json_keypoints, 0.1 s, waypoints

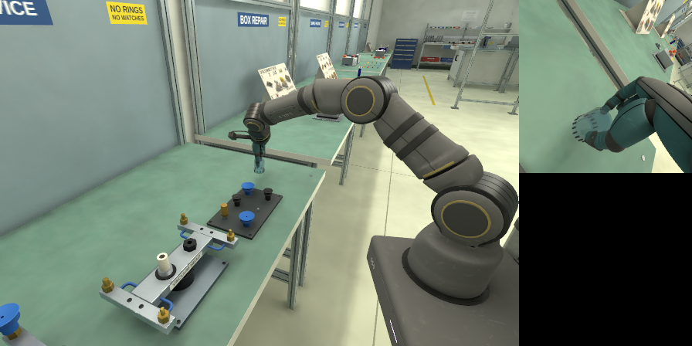R 485 -410 893, 0 -1 -100, -6 -100 1, 19, tips 13 17 104, 13 60 105, 6 38 53. Base. Camera 374 424 1301, 12 -87 -48, -99 -13 0
{"arm": {"points": [485.0, -409.2, 1013.3, 486.3, -390.4, 893.2, 484.0, -429.5, 893.5], "thumb": [13.1, 17.1, 104.3], "index": [13.0, 60.3, 105.2], "middle": [5.7, 37.5, 53.3]}, "base": [0.0, 0.0, 0.000]}

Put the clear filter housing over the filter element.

{"arm": {"points": [545.7, -320.1, 1046.6, 544.8, -308.0, 926.6, 545.9, -333.4, 926.7], "thumb": [14.0, 27.8, 102.3], "index": [14.0, 50.6, 103.3], "middle": [5.7, 38.0, 52.4]}, "base": [-0.1, 0.8, -0.001]}
